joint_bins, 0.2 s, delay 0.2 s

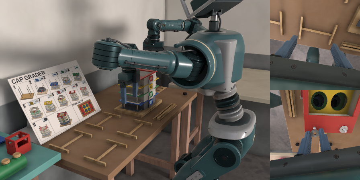R joints 108 49 -93 117 -75 95 143, 388 -180 236, 0 0 -100, 97 26 0, 20. L joints 110 54 -108 133 -82 81 -104, 326 184 162, 0 0 -100, -1 -100 0, 84. Torso joints 334. Base. Camera -259 1159 584, 47 -82 -32, -87 -49 0

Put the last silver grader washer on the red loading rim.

126 129 127 128 127 126 127 37 128 128 128 128 128 128 128 194 128 128 128 128
